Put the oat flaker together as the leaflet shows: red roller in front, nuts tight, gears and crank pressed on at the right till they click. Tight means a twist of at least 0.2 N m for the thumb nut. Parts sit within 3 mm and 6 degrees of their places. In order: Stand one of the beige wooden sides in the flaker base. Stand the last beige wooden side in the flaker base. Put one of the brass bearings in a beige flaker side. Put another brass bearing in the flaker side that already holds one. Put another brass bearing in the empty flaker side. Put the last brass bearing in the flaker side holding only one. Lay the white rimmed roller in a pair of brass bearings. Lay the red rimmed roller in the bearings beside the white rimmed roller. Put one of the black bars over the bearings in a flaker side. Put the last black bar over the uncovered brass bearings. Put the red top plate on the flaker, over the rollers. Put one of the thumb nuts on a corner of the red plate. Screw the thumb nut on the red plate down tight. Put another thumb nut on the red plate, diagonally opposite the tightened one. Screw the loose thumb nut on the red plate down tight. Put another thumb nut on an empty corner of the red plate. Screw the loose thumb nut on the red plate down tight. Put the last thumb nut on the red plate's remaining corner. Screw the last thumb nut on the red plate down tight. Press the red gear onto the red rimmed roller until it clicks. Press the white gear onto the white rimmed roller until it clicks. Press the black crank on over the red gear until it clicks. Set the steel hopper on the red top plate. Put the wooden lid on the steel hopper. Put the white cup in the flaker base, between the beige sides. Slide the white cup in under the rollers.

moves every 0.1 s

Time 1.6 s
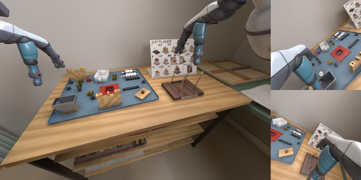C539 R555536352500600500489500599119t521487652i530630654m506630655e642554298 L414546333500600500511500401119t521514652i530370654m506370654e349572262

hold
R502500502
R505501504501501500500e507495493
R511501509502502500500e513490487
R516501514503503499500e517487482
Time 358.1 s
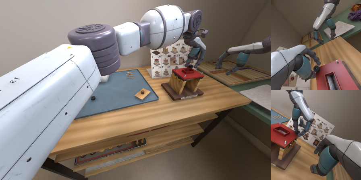C539 R632565378494599510478489597045t522525653i529590655m506591654e673541241 L590564392500600500409500458005t505459653i539422654m509445587e473523320

Lt516508500i484493500
Lt512502500i489499500
Lt506495499i495505499
Lt503490498i500510498
Lt502490498i501511498
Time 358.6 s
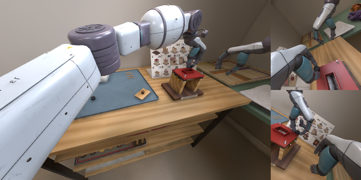C539 R632565378494599510478489597045t522525653i529590655m506591654e673541241 L590564392500600500409500458010t521463652i524420654m509445587e473523320

Lt499492498
Lt497492498i502509498
Lt496491499i504509498
Lt495490499i506510498
Lt494489499i506511498
L500501500t495488498i506512497
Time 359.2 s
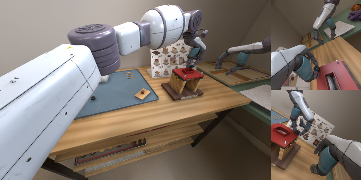C539 R632564378494599510478489597045t522525653i529590655m506591654e673541241 L590564392500600500409500458007t515460653i530422655m509445587e473523320

Lt496487498i504512497
Lt498487498i503512497
Li501511498
Lt496498500i504501500
Lt495502500i505498500
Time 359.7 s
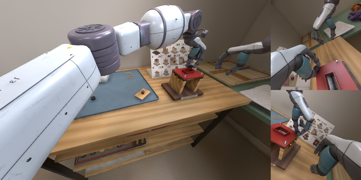C539 R632564378494599510478489597045t522525653i529590655m506591654e673541241 L590564392500600500409500458000t506455653i539428654m509445587e473523320

Lt497503500i503496500
Lt503507500i496493500
Lt511510500i488491500
Lt516509500i484491500
Lt514505500i487496500
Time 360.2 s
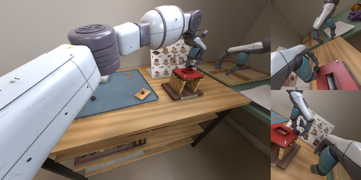C539 R632565378494599510478489597045t522525653i529590655m506591654e673541241 L590564392500600500409500458013t513465653i531418654m509445587e473523320

Lt508498499i493502499
Lt504492499i498509499
Lt502489498i500511498
Lt499491499i501510499
Li502509498
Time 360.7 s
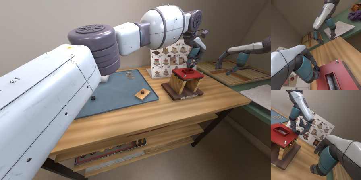C539 R632565378494599510478489597045t522525653i529590655m506591654e673541241 L590564392500600500409500458010t521462653i523420654m509445587e473523320

Lt497491498i504510498
Lt496490498i506510498
Lt494489498i506511498
Lt494488498i506512497
Lt496487498i505512497
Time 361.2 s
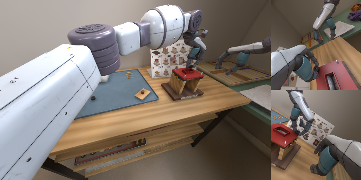C539 R632564378494599510478489597045t522525653i529590655m506591654e673541241 L590564392500600500409500458006t513460653i532423655m509445587e473523320

Lt497486498i503512497
Li501511498
Lt496497500i503502500
Lt495501500i504498500
Lt496503500i504497500
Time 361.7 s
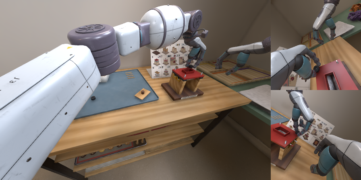C539 R632564378494599510478489597045t522525653i529590655m506591654e673541241 L590564392500600500409500458000t504455653i540427654m509445587e473523320

Lt501506500i500494500
Lt508509500i492492500
Lt515509500i485491500
Lt516507500i485494500
Lt511501500i491500500
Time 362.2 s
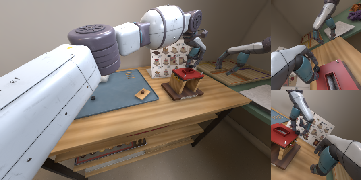C539 R632564378494599510478489597045t522525653i529590655m506591654e673541241 L590564392500600500409500458015t517465653i528416654m509445587e473523320

Lt505494499i496506499
Lt502489498i500511498
Lt499490498i501510498
hold
Lt498492498i503509498
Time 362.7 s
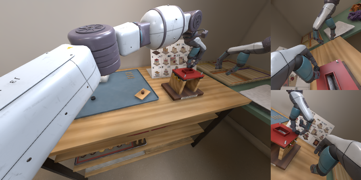C539 R632565378494599510478489597045t522525653i529590655m506591654e673541241 L590564392500600500409500458009t521462652i524421654m509445587e473523320

Lt497492499i504509498
Lt496491499i504509498
Lt496490499i505510498
Lt496489498i504510498
Lt497489498i504510497
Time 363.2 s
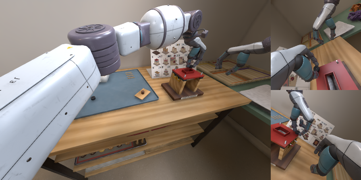C539 R632564378494599510478489597045t522525653i529590655m506591654e673541241 L590564392500600500409500458006t514460653i531423655m509445587e473523320

Lt498489498i502510497
Lt497499500i503501500
Lt496502500i503498500
Lt496503500i504497500
Lt498504500i501496500
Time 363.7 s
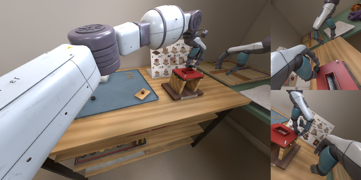C539 R632565378494599510478489597045t522525653i529590655m506591654e673541241 L590564392500600500409500458005t507459653i537423654m509445587e473523320

Lt504506500i495495500
Lt511506500i490494500
Lt514505500i488495500
Lt510502500i491499500
Lt505496499i495505499
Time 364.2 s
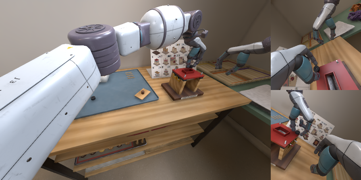C539 R632565378494599510478489597045t522525653i529590655m506591654e673541241 L590564392500600500409500458016t520466653i525416654m509445587e473523320

Lt502491499i499510499
Lt502489498i501511498
Lt499491498
hold
hold
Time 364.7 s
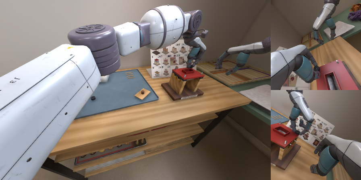C539 R632565378494599510478489597045t522525653i529590655m506591654e673541241 L590564392500600500409500458009t521462652i524421654m509445587e473523320

Lt499492498i502508498
Lt498492498
Li502509498
Li502509498
Li502509498
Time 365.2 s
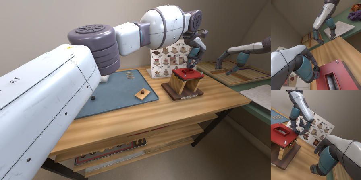C539 R632565378494599510478489597045t522525653i529590655m506591654e673541241 L590564392500600500409500458008t518461652i525421654m509445587e473523320

Lt499492499
Lt499502500i501498500
Lt499505500i502495500
Lt499505500
Lt501504500i500497500
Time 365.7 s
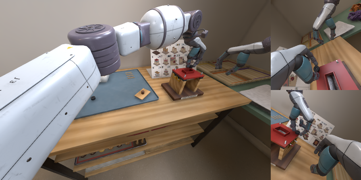C539 R632565378494599510478489597045t522525653i529590655m506591654e673541241 L590564392500600500409500458012t517464652i528418654m509445587e473523320

Lt502502500i497498500
Lt504501500i496499500
Lt504500500
Lt503497500i498503500
Lt502492499i500508499
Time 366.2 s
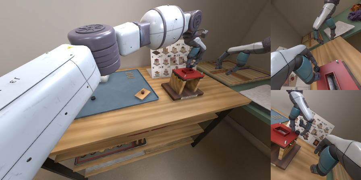C539 R632565378494599510478489597045t522525653i529590655m506591654e673541241 L590564392500600500409500458016t521466653i524416654m509445587e473523320

Lt501489498i500511498
Lt499490498i501510498
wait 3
Lt499492498
Li502508498
hold
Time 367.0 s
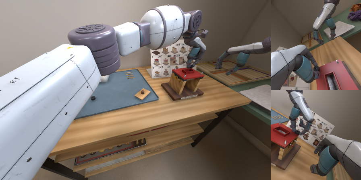C539 R632565378494599510478489597045t522525653i529590655m506591654e673541241 L590564392500600500409500458009t521462652i524421654m509445587e473523320

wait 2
Lt501493499
Lt500498499i500502499
Lt499504500i500497500
Lt499505500i500495500
hold
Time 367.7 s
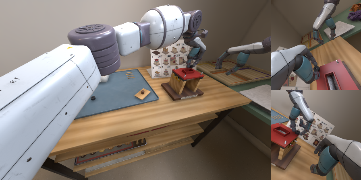C539 R632565378494599510478489597045t522525653i529590655m506591654e673541241 L590564392500600500409500458013t520465652i525418654m509445587e473523320

Lt501503500
Li499499500
hold
Lm500500501
Lt501501501i499500501m500501505
Lm500501506
Li499499500
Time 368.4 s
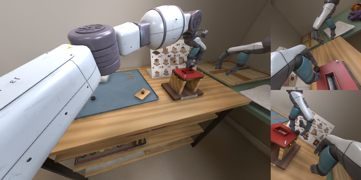C539 R632565378494599510478489597045t522525653i529590655m506591654e673541241 L590564392500600500409500458018t521468653i523415655m509446591e473523320

Lt500497500i500503500
Lt500495500i500506500
Lt500495500i500505500
Lt500496500i501506500
Lt500496500i500501500
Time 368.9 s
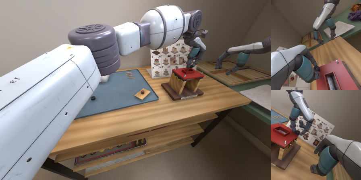C539 R632565378494599510478489597045t522525653i529590655m506591654e673541241 L590564392500600500409500458010t522463653i523420655m509446593e473523320

Lt500499500i500503500
Lt500496499i500506498m500500498
Lt500494498i501509497m500501496
L500501500
Lt500493498i501509498m500500496
Lm500500496
Lt501493499m500500496
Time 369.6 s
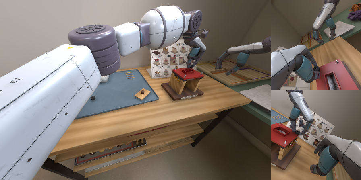C539 R632565378494599510478489597045t522525653i529590655m506591654e673541241 L590564392500600500409500458009t521462653i523421655m509446587e473523320

Lm500500496
hold
Lm500500496
hold
Lm500500497
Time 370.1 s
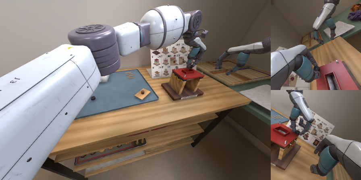C539 R632565378494599510478489597045t522525653i529590655m506591654e673541241 L590564392500600500409500458008t521462653i523421655m509446581e473523320

Lm500499498
hold
Lm500498498
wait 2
Lt501496499i501504499m500501502
Lt500504500i500496500m500501503
Lt500505500i500495500m500501504
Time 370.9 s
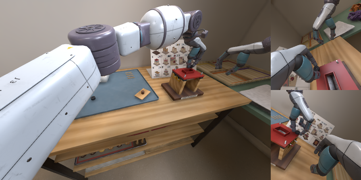C539 R632565378494599510478489597045t522525653i529590655m506591654e673541241 L590564392500600500409500458012t521464653i523419655m509445581e473523320

Lm500500504
hold
Lm500500503
Lt500499500i500501500
Lt500496500i500504500m500500502
Lt501491499i501509499
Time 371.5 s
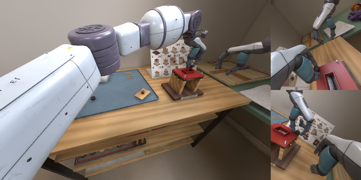C539 R632565378494599510478489597045t522525653i529590655m506591654e673541241 L590564392500600500409500458013t521465653i523418655m509445586e473523320

Lt501488498i501512498m500500501
Lt499490498i502510498
Lt498491498i502510498m500500501
Lt497491498i504510498
Lt496490498i505510498
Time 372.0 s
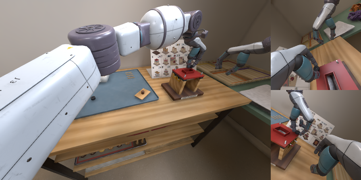C539 R632565378494599510478489597045t522525653i529590655m506591654e673541241 L590564392500600500409500458008t519462653i526421655m509445587e473523320

Lt495489498i506511497
Lt494488498i505512497
Lt495487498i504513497m500500501
Lt497486499i503513498
Lt499486499
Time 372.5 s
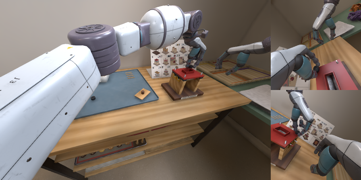C539 R632564378494599510478489597045t522525653i529590655m506591654e673541241 L590564392500600500409500458001t508457654i536427656m509445588e473523321

Lt496496500i503503500
Lt495499499i504499499
Lt496501499i504498499
Lt500504500i500495500
Lt508509500i493492500
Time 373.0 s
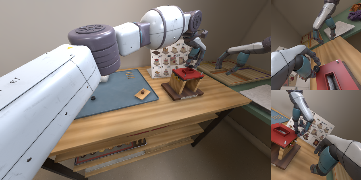C539 R632565378494599510478489597045t522525653i529590655m506591654e673541241 L590564392500600500409500458003t503458653i540424655m509445588e473523320

Lt514510500i486491500
Lt516508500i485493500
Lt511502500i490499500
Lt506495499i496506499
Lt503489498i500511498
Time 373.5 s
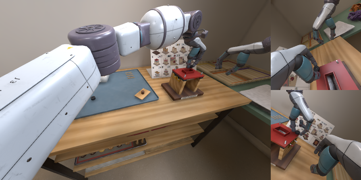C539 R632565378494599510478489597045t522525653i529590655m506591654e673541241 L590564392500600500409500458011t521463653i524419655m509445588e473523320

Lt499489498i501511498
Li502510498
Lt497491498i503510498
Lt497490498i505510498
Lt496489499i505511498
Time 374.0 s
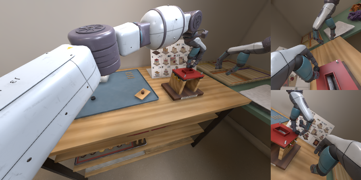C539 R632565378494599510478489597045t522525653i529590655m506591654e673541241 L590564392500600500409500458008t517461653i527421655m509445588e473523320

Lt496488499i506511498
Lt496487499i505512498
Lt497487498i504512497
Lt499487498i502512497
Lt496497500i503503500
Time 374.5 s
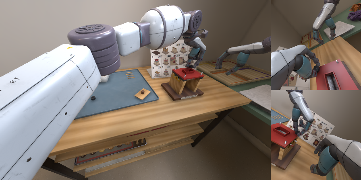C539 R632564378494599510478489597045t522525653i529590655m506591654e673541241 L590564392500600500409500458000t507455653i537428655m509445588e473523320

Lt496500500i503500500
Lt495502500i504498500
Lt498503500i502497500
Lt504507500i496493500
Lt512509500i488491500
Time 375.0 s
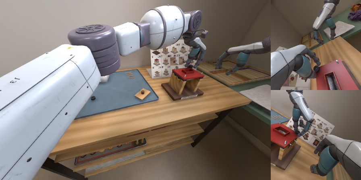C539 R632565378494599510478489597045t522525653i529590655m506591654e673541241 L590564392500600500409500458005t506460654i538423655m509445588e473523320

Lt516509500i484492500
Lt513504499i488497499
Lt508498499i494503499
Lt504491499i499509499
Lt502489499i501511499
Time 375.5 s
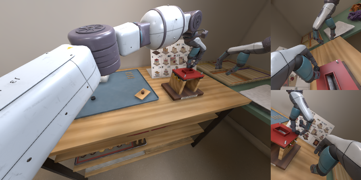C539 R632565378494599510478489597045t522525653i529590655m506591654e673541241 L590564392500600500409500458009t521462653i524420655m509445588e473523320

Lt499491498
Lt498492498i502509498
Lt497491498i504510498
Lt495490498i505510497
Lt495489498i506511497
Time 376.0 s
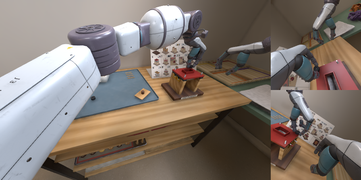C539 R632565378494599510478489597045t522525653i529590655m506591654e673541241 L590564392500600500409500458007t516461653i528422655m509445588e473523320

Lt495488498i505511497
Lt496487499i504512498
Lt498487499i503512498
Lt499487499i501512498
Lt496497499i503502499
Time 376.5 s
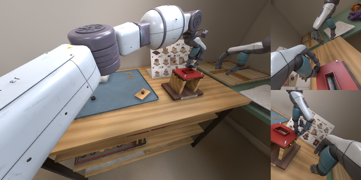C539 R632564378494599510478489597045t522525653i529590655m506591654e673541241 L590564392500600500409500458000t506455654i537428656m509445588e473523320

Lt495500499i505499499
Lt497502500i504497500
Lt501506500i499494500
Lt509509500i491492500
Lt515509500i485492500
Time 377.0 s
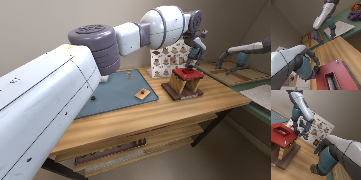C539 R632565378494599510478489597045t522525653i529590655m506591654e673541241 L590564392500600500409500458008t509461653i535420655m509445588e473523320

Lt515507500i486494500
Lt510501500i491500500
Lt505494499i497507499
Lt502489498i500511498
Lt499490498i501511498
Li502510498
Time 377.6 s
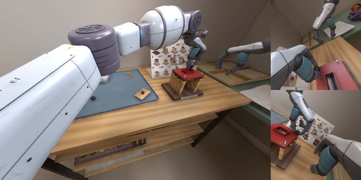C539 R632565378494599510478489597045t522525653i529590655m506591654e673541241 L590564392500600500409500458009t520462653i524421655m509445588e473523320

Lt497491498i503510498
Lt497490498i505510498
Lt495489498i506511497
Lt495488498i506512497
Lt495487498i505512497
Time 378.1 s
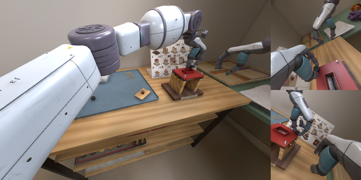C539 R632564378494599510478489597045t522525653i529590655m506591654e673541241 L590564392500600500409500458006t513460653i532423655m509445588e473523320

Lt497486499i503513498
Lt498486499i501512498
Lt496496500i503503500
Lt496499499i504500499
Lt496501500i505498500
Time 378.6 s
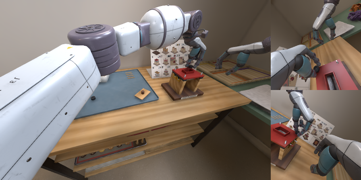C539 R632564378494599510478489597045t522525653i529590655m506591654e673541241 L590564392500600500409500458000t504456653i540427655m509445588e473523320

Lt499503500i501496500
Lt505507500i494493500
Lt513509500i487491500
Lt516509500i485493500
Lt512504500i489498500
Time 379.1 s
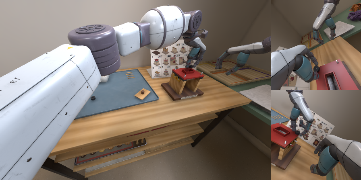C539 R632564378494599510478489597045t522525653i529590655m506591654e673541241 L590564392500600500409500458014t517465654i527417655m509445588e473523320

Lt507496499i495504499
Lt503490498i499510498
Lt502489498i501511498
Lt499491498i501510498
Lt498491498i503510498
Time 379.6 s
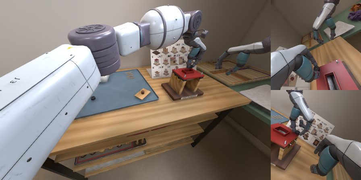C539 R632565378494599510478489597045t522525653i529590655m506591654e673541241 L590564392500600500409500458009t521462653i524420655m509445588e473523320

Lt496490498i504510498
Lt495489498i505511498
Lt495488498i505511497
Lt496487498i505512497
Lt497487499i504512498
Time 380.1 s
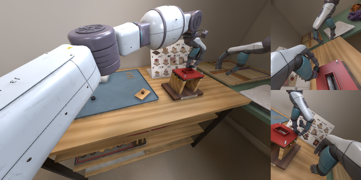C539 R632564378494599510478489597045t522525653i529590655m506591654e673541241 L590564392500600500409500458003t511458653i533424655m509445588e473523320

Lt499487499i503512498
Li501511498
L500501501t496498500i504501500
Lt495501500i505498500
Lt496503500i503497500
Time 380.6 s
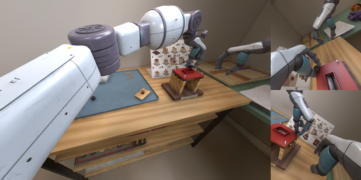C539 R632565378494599510478489597045t522525653i529590655m506591654e673541241 L590564392500600500409500458000t503456654i541427655m509445588e473523320

Lt502507500i497493500
Lt510509500i489491500
Lt516509499i485491499
Lt514505499i487496499
Lt509499499i493502499
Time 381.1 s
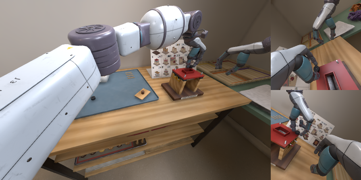C539 R632564378494599510478489597045t522525653i529590655m506591654e673541241 L590564392500600500409500458014t519465653i525417655m509445588e473523320

Lt504493499i497508499
Lt502489499i500511499
Lt499491499i501510499
Li502509498
Lt497491498i504509498
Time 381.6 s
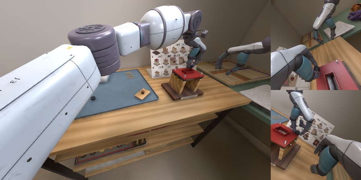C539 R632564378494599510478489597045t522525653i529590655m506591654e673541241 L590564392500600500409500458008t520462654i524421655m509445588e473523320

Lt496490498i505510498
Lt495489498i506511498
Lt495488498i506512497
Lt496487498i505512497
Lt497487498i503512497
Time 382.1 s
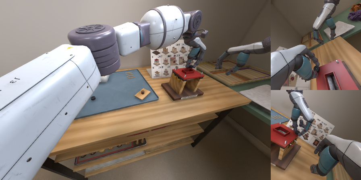C539 R632564378494599510478489597045t522525653i529590655m506591654e673541241 L590564392500600500409500458002t510458653i535425655m509445588e473523320

Lt499487499i501512498
Lt496497500i503503500
Lt495500500i504500500
Lt496502500i504498500
Lt501505500i500495500
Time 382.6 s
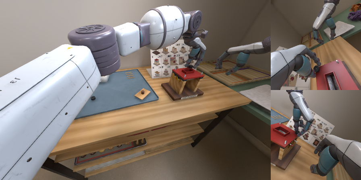C539 R632565378494599510478489597045t522525653i529590655m506591654e673541241 L590564392500600500409500458000t502456653i541427655m509445588e473523320

Lt508508500i493492500
Lt514510500i486491500
Lt515508500i485493500
Lt511502499i490499499
Lt506495499i496506499
